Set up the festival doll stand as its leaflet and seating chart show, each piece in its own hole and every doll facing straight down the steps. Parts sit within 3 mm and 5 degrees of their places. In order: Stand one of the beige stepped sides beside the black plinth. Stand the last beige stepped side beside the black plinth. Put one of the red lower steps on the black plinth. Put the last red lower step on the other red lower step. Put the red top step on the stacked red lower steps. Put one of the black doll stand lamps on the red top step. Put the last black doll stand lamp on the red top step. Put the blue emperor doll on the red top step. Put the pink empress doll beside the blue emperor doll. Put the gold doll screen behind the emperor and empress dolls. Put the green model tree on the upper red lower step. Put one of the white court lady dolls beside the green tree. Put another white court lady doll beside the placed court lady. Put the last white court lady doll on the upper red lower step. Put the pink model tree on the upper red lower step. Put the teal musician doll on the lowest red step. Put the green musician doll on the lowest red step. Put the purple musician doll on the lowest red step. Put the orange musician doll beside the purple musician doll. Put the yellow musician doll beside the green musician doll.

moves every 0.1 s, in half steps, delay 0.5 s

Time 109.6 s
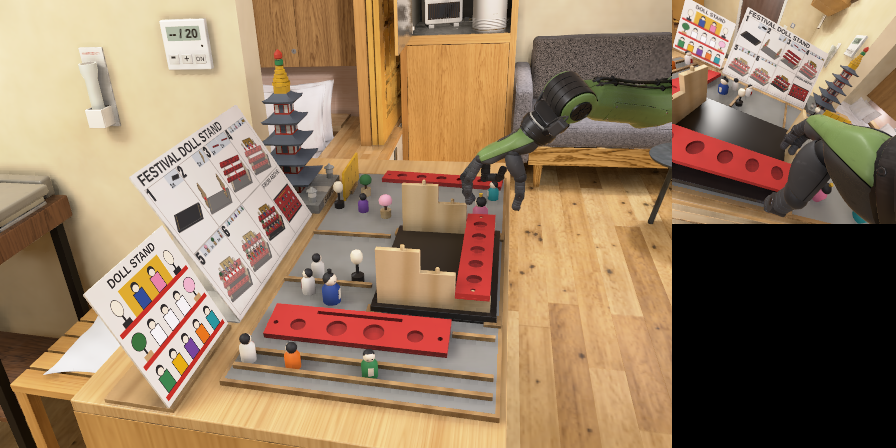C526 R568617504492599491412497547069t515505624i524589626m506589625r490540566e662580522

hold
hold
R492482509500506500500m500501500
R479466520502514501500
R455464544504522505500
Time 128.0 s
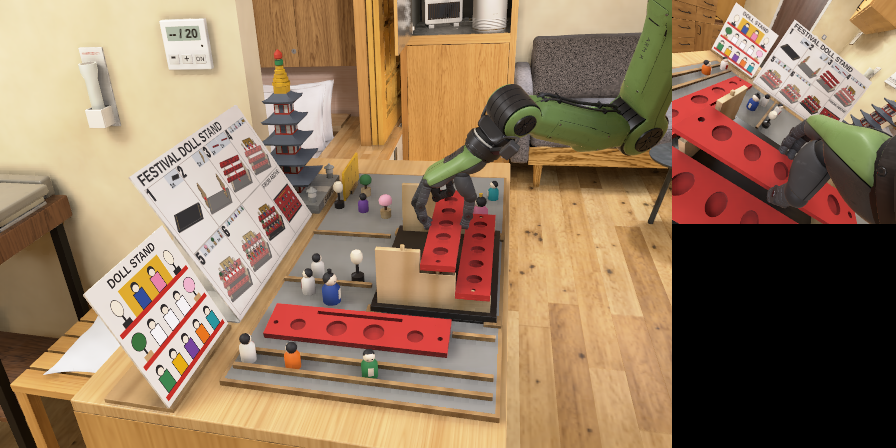C526 R542618486500600500404500527048t515514625i524576625m507577625r490543556e631588511

hold
R500502500
R500502500501500498500
hold
hold
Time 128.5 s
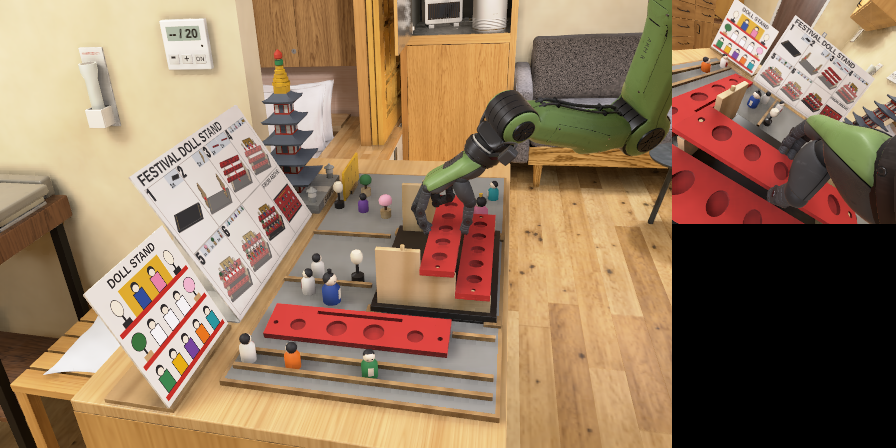C526 R542621486500600499404501527048t515514625i524576625m507577625r490543556e632588511

Rt503529493i499486497m499486496
Rt501507500i500497500m500497500
Rt500499500i500501500m500501500
Rt500498500i500502500m500502500
Rt500497500i500503500m500503500
Rt500495500i500505500m500505500r500500501
Rt500491499i499511500m500511500r500498505
Rt500494500i499508500m500508500r500499505
Rt500498500r500499505
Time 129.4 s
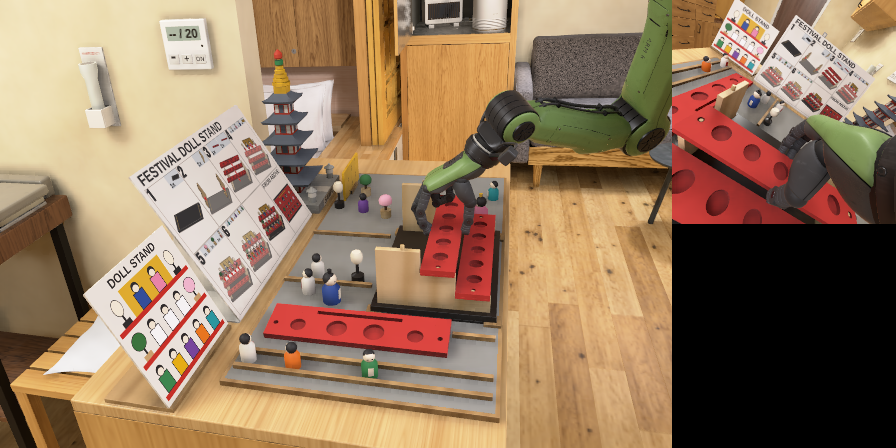C526 R542621487501600499404501527051t515512625i524577626m507578625r490543556e632588511

Rr500499505
R498498499t500502500m499500500
R498490499r500499503
R500480500502500501500
R500466500502500504500
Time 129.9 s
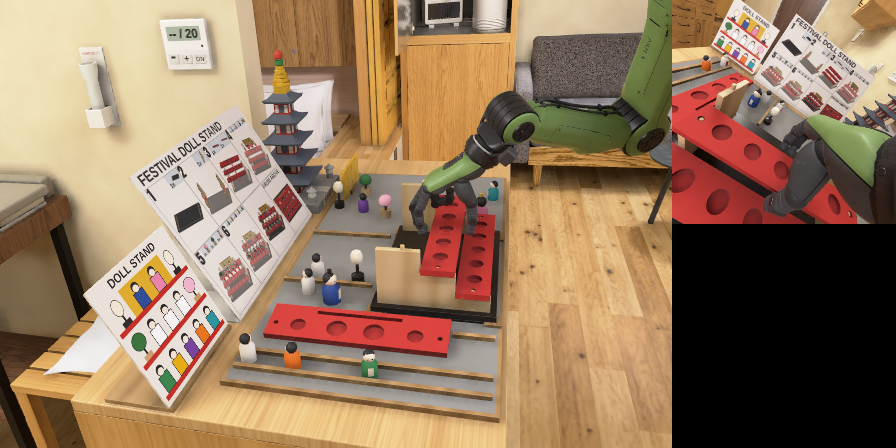C526 R542621487501600499404501527070t515503624i523588626m507588625r490542561e632588511

R500460500502500504500
R500472500
hold
hold
hold
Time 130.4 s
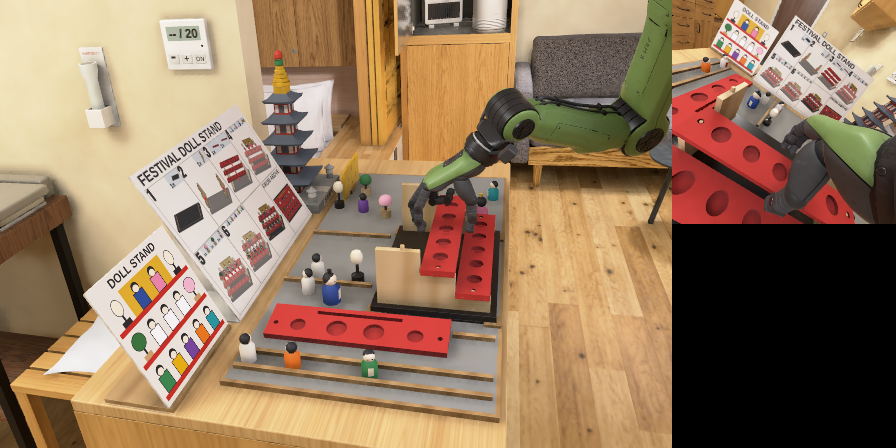C526 R542618487501600500404501527069t515505624i523588626m506588625r490540565e631588512

hold
R500498500
R500492500e502490501
R500484500e502482501
R500484500e502482501
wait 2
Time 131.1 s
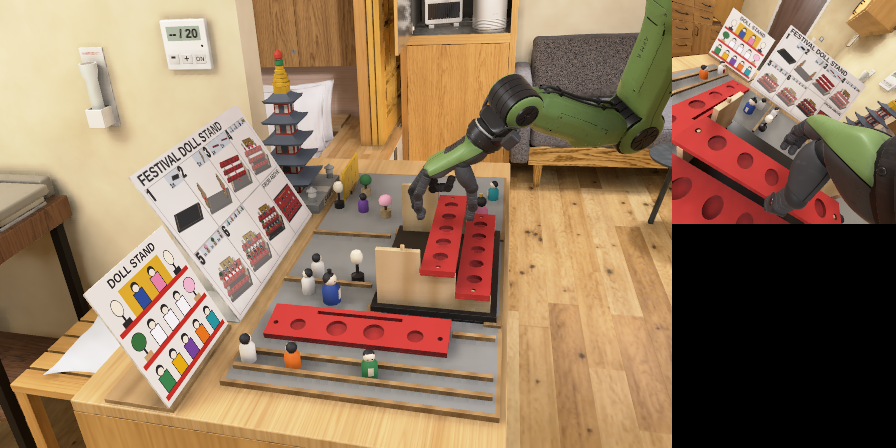C526 R542614487499600501404499528069t515505624i523588626m506588625r490540566e630587512

hold
hold
R499480504501506498500t500497500i500503500m500503500
R495466514499516497500t500491500i500509500m500509500
R489472534501530496500
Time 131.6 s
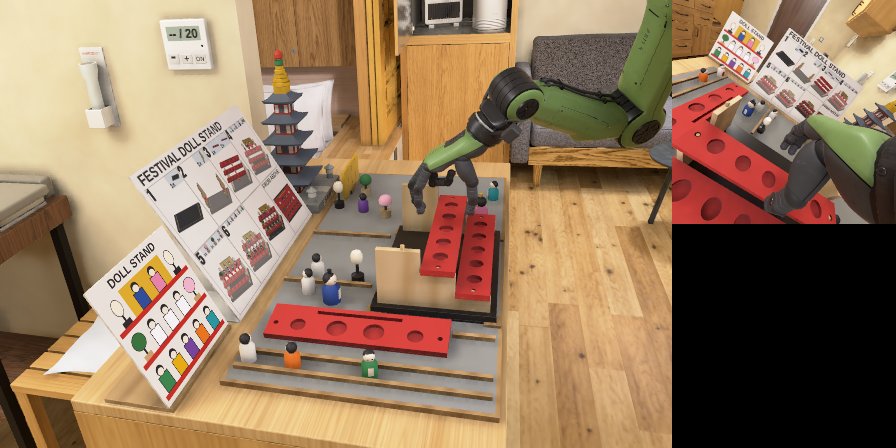C526 R542611487499600501404499527069t515505624i523588626m506588625r490540566e630584512

R486490556501542491500
R486500570501550491500
R485500575502554494500
R486494577505554496500
R487486579507554497500
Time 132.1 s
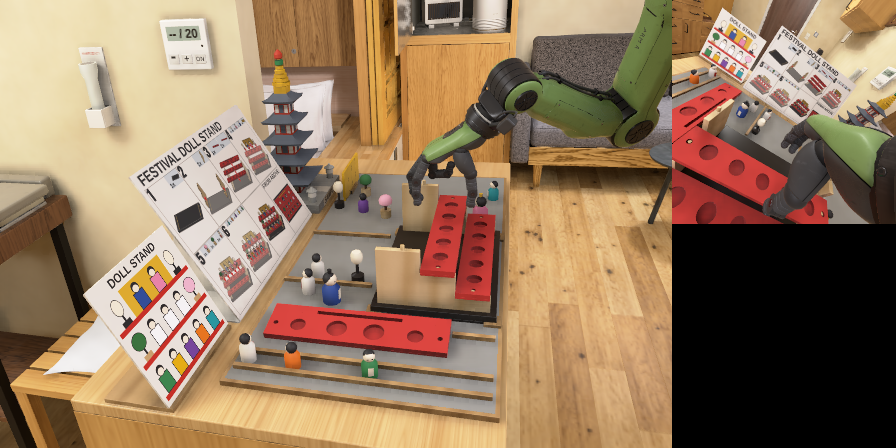C526 R541606490501600501407501538084t515498625i523596626m506596626r490540566e625584514

R488480574507552500500
R491478566508546503500
R494480554508538503500
R496484538505528503500
R498490520503516502500
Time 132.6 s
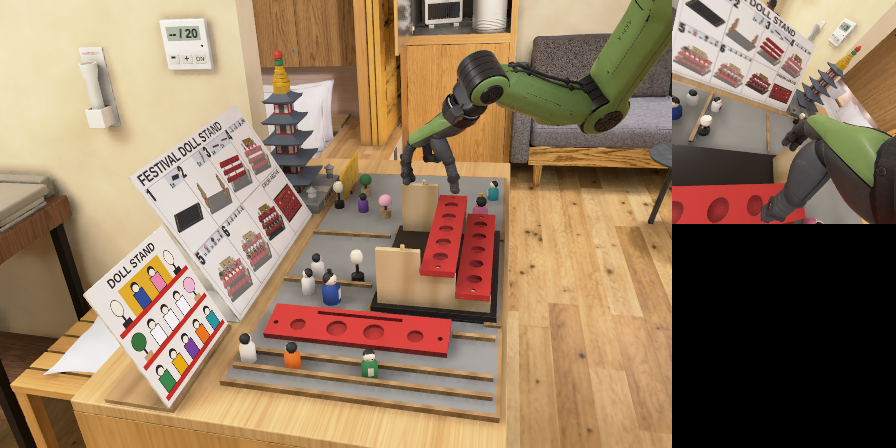C526 R538606507506600501431504572087t515496624i523597626m506597625r490540566e617580520

hold
hold
hold
B500500503
R500500500 B500500510
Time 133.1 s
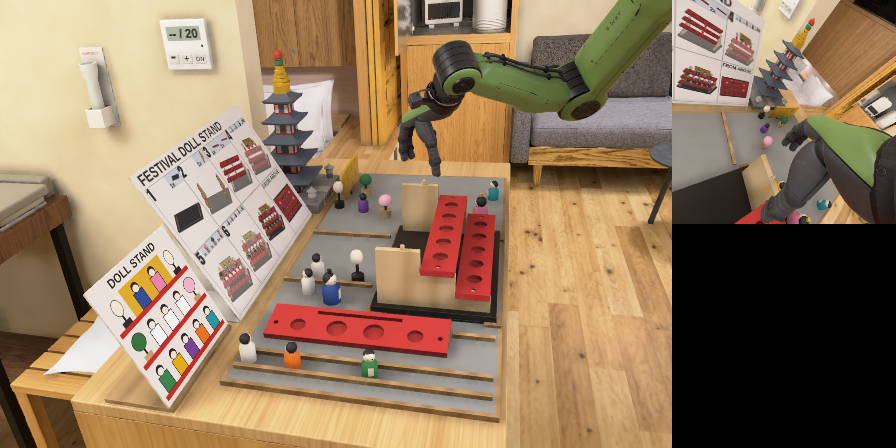C526 R536601520505600503461499592087t515496624i523597626m506597625r490540566e609574525

B500500522
B500500534
B500500545
R498498496 B500500555
B500500564
B500500571
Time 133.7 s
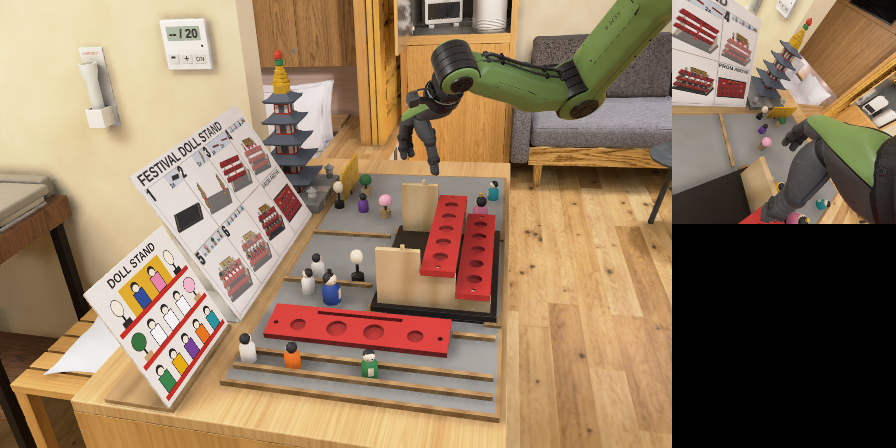C526 R535601519505600504459499591087t515496624i523597626m506597625r490540566e607574524

B500500576
R501500498500498500500 B500500580
B500500582
B500500583
B500500581
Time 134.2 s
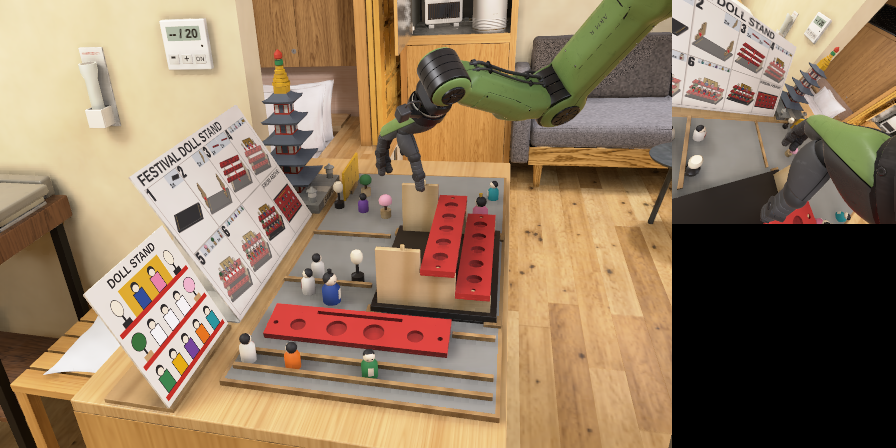C526 R522601495504600504443499582087t515496624i523597626m506597625r490540566e590574512

B500500578
B500500573
R500500500 B500500567
B500500558
B500500549
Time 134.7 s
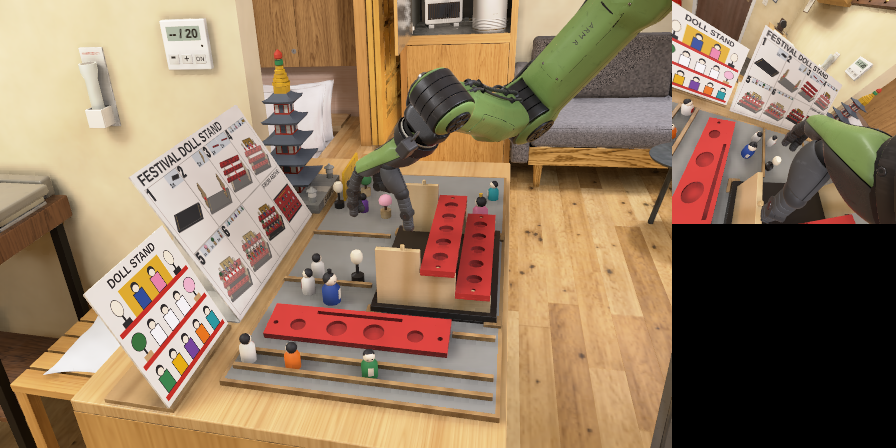C526 R512601454503600505421499562087t515496624i523597626m506597625r490540566e572574490

B500500538
R502500501500502500500 B500500527
R501500503 B500500515
hold
hold
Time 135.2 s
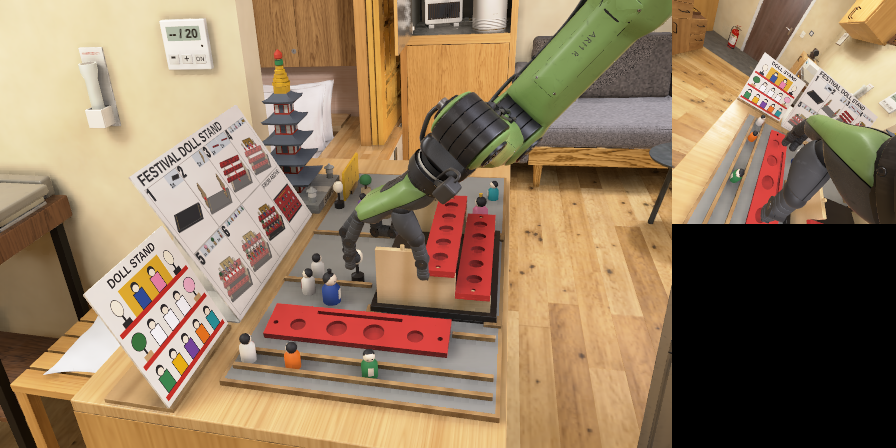C526 R512601421501600506410499543087t515496624i523597626m506597625r490540566e564574473

hold
R487510508500514500500 B500500500
R473522515498530499500
R461538524497544501500
R457548534496554502500
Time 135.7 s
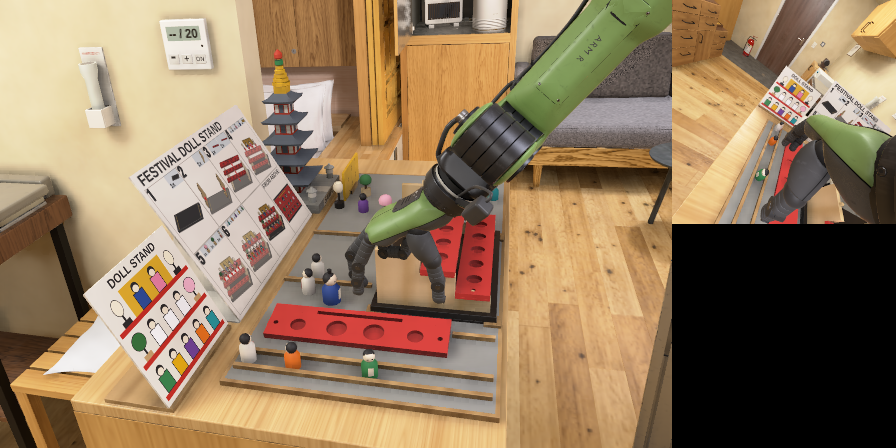C526 R514601409501600506406499535087t515496624i523597626m506597625r490540566e561574465

R457552541498558503500
R459552545499560504500
R464550548503560507500
R469548552503560509500
R477544555505558511500
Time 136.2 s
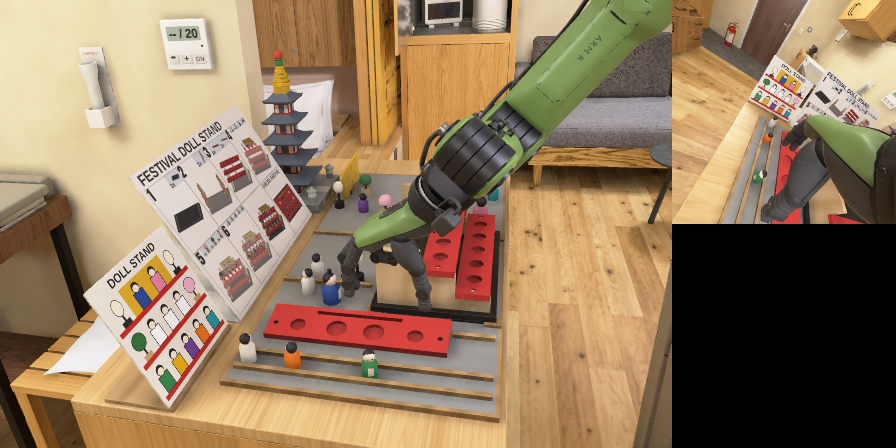C526 R509607413502600504417499556087t515496624i523597626m506597625r490540566e560574462

R485540557508558510500
R491538562511558512500
R493538563513558513500
R496538558514556512500
R499536548512550508500
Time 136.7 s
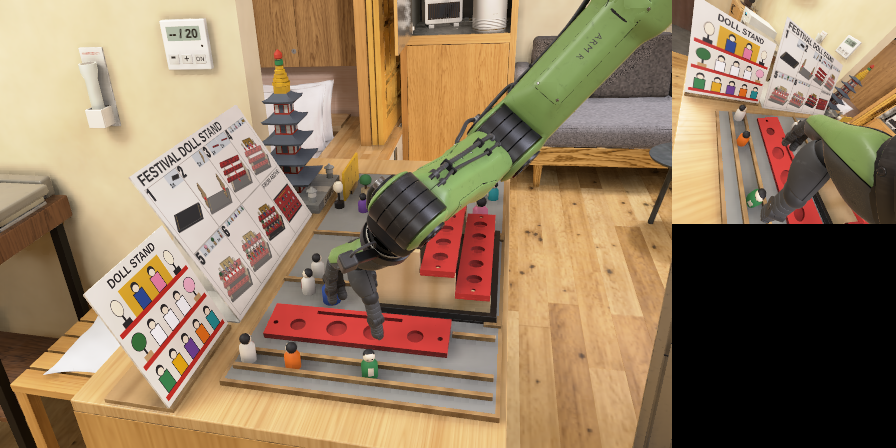C526 R500619423500600504453496588087t515496624i523597626m506597625r490540566e558573457

R501532530508538506500
R501526513503526502500
R502514501
hold
R502498501500500500500
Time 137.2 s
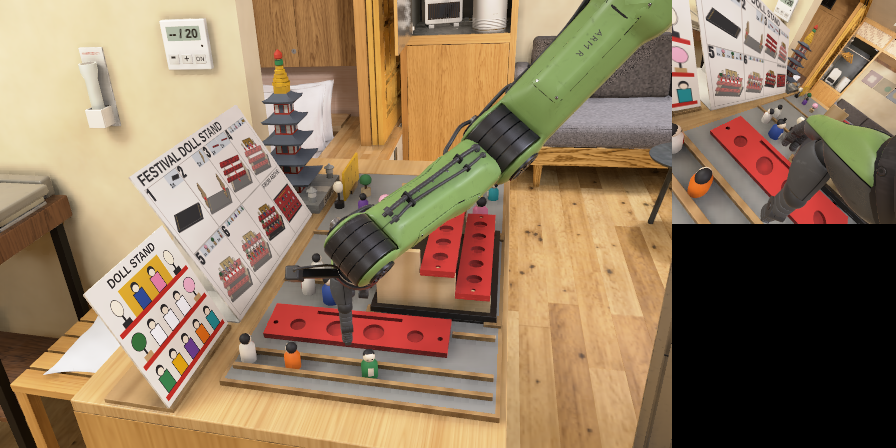C526 R497630439494599515505485599087t515496624i523597626m506597625r490540566e555571451

hold
hold
hold
R499506504
R502510508
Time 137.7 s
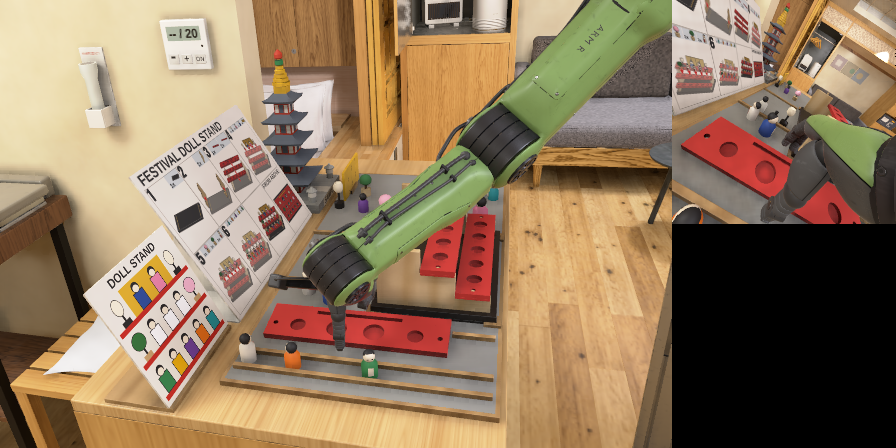C526 R497635443496598519525482595087t515496624i523597626m506597625r490540566e553569444

R502514508
R502516504
R500516500497502501500
R500514500
R500510500
hold
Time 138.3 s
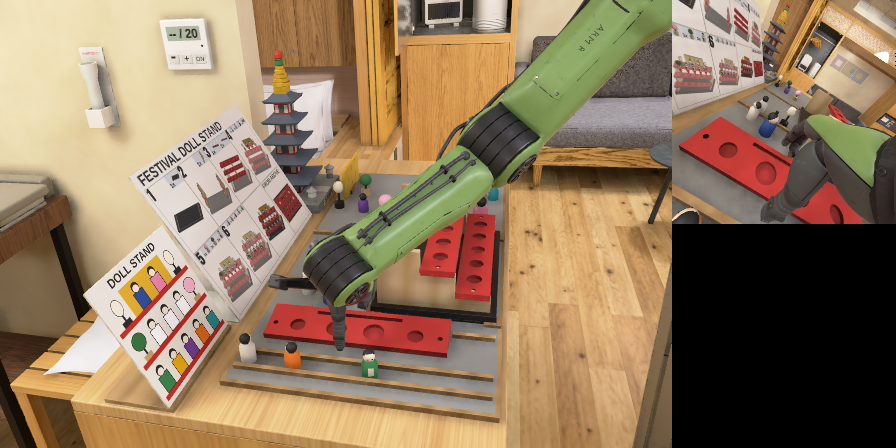C526 R497637444496598520525482595087t515496624i523597626m506597625r490540566e553570444

hold
hold
Rt502502500i500497500m500496500
Rt503502500i500496500m500495500
Rt503502500i500496500
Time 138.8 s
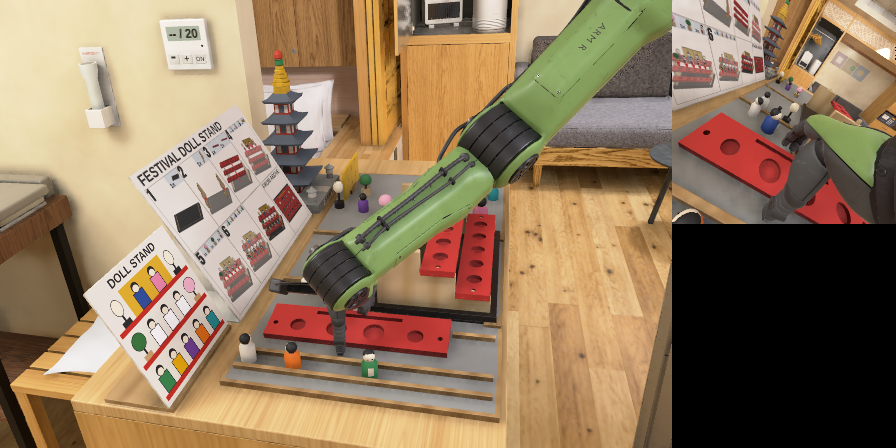C526 R497639444496598518526484595085t514498625i523597626m506597625r490540566e552569442

Rt502503500i500496500m500495500
Rt502504500i500496500m500495500
Ri500496500m500495500
Rt503505500i500496500m500501500
Rt503506501i500496500m500502500
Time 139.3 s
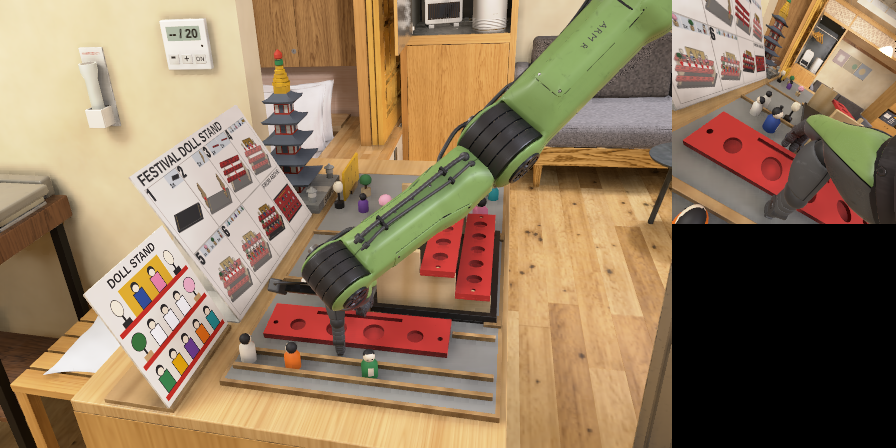C526 R496639443495598517526485595078t513501624i523594626m506593625r490540566e552569442

Ri500496500
Rt502507501i500501500
Rt502506500
Rt502505500
Rt502506500
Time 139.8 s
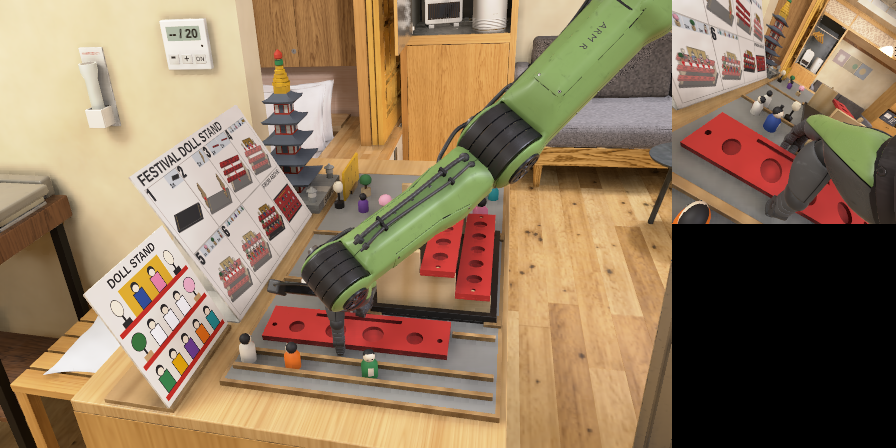C526 R496639443495599517526485596072t512502624i523589626m506589626r490540566e552569441

Rt502507501
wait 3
Rt502506501
Rt502506500
Rt502505501i500499500m500498500
Rt503522499i500491500m500490499r500500498
Rt504538495i499483499m500482497r500500497
Rt505546491i499480498m500481496
Rr500500497
Rt505547489i499479497m500481496r500500497
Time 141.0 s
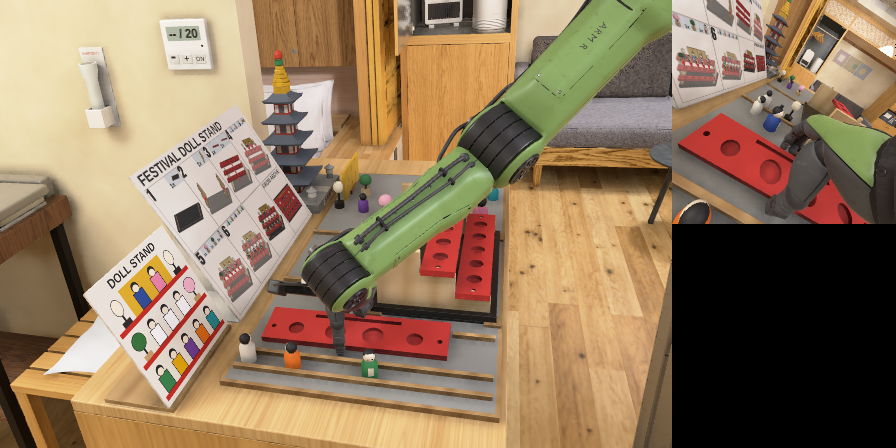C526 R496639443495599517526485596072t513503624i523589626m506591625r490540566e552569441

Ri498478497
Rm499481496r500501497
R509500516504498498500
R506486516506490499500
R500470510503478499500r500501498
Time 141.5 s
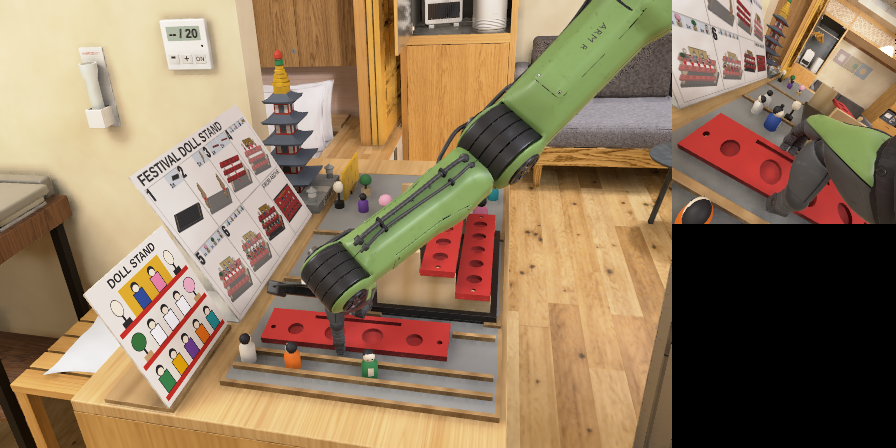C526 R496639442495599516526485596064t513506624i524584626m506585625r490540562e552569441

R499448494501464498500
R502436472496456495500
R503434446493450493500r500501499
R501436428488448489500
R498440421487446487500
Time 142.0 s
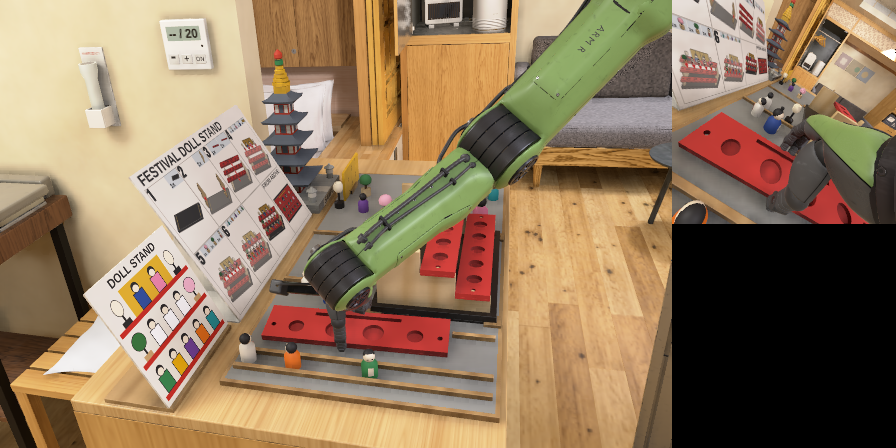C526 R496638444495598518521484596064t513506624i523585626m506585625r490541558e553570444

R499444420489446488500
R503442422489446488500
R507440420491446489500
R508436421493444493500
R509436426493444495500
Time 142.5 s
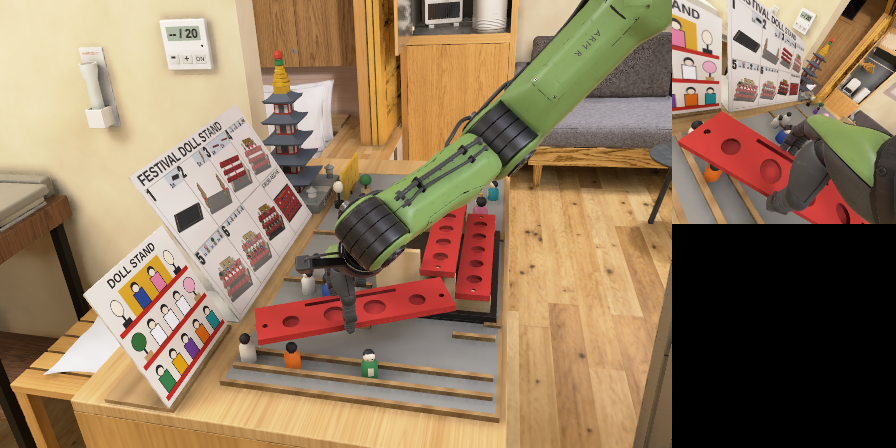C526 R496621430495600508474491596064t513507624i523585626m506585625r490543556e556571455

R511438435495448497500
R512444443497454498500
R512452455498464499500
R510466471500474500500
R506482485
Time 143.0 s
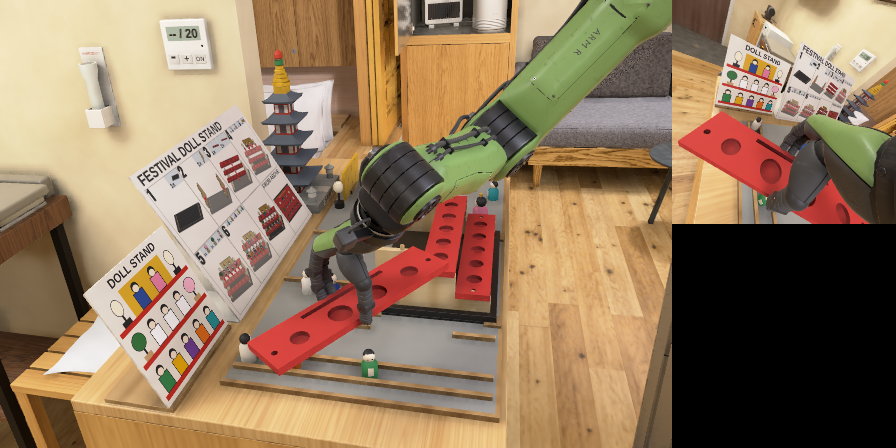C526 R497607412501600500434501575064t513507624i523585626m506585625r490543556e555571453

R503496495500496500500
R500500500
R500500500
B498500498
B492500489
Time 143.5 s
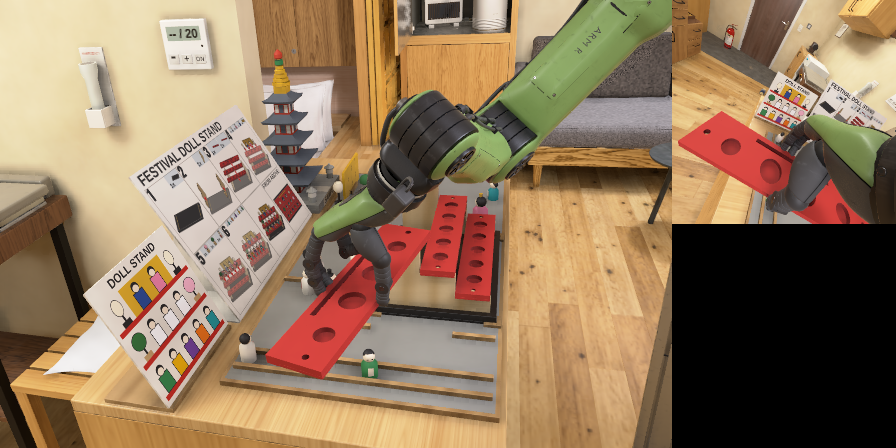C526 R500595400502600500413502549064t513507624i523585626m506585625r490543556e554570450

B483500475
R503498507 B472501460
B462502446
R505496511 B455503436
Rt504545490 B450503430
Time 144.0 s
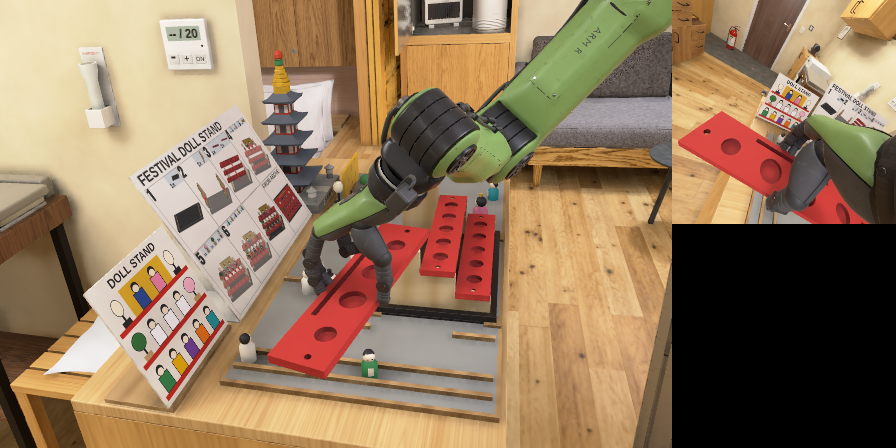C526 R500595402503600500413502550064t513507624i523585626m506585625r490543556e555570452

B446504426
B445504424
B447504425
R502498501 B450503431
B456503440
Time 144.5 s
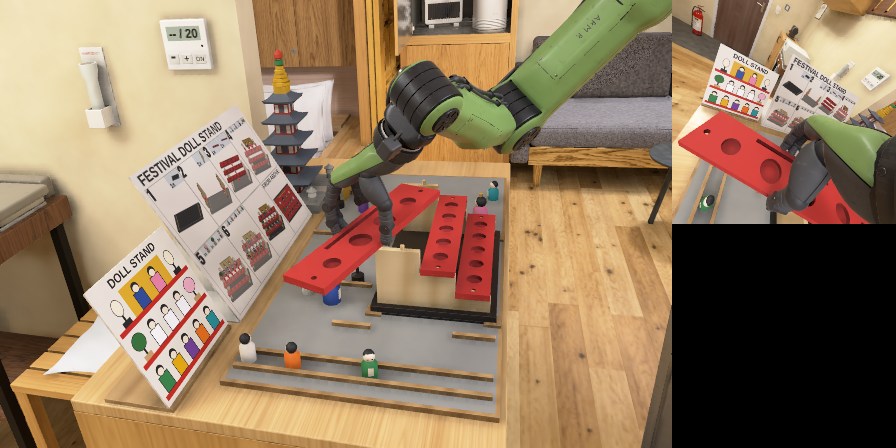C526 R507595450503600499425502566064t513507624i523585626m506585625r490543556e571570487

B464502451
B473501463
R496500495 B484501478
R496500495
R495500494
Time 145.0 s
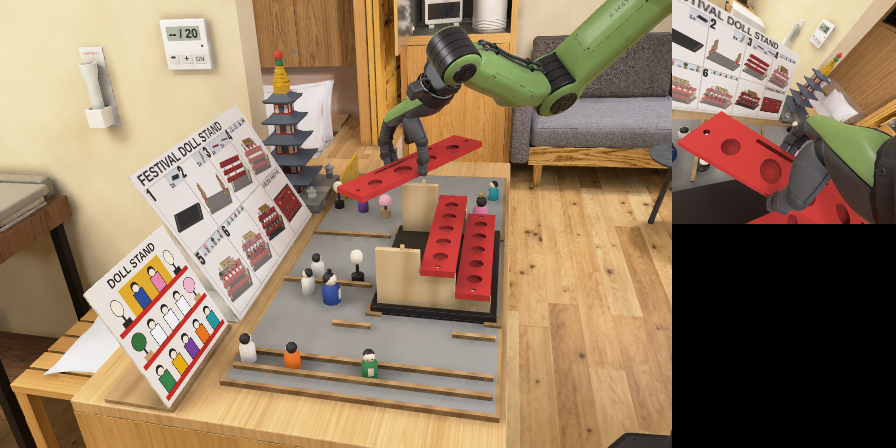C526 R532595509502600498444502583064t513506624i523585626m506585625r490543556e602570529

hold
hold
hold
R494504481497486501500 B500500500
R479512456496470499500
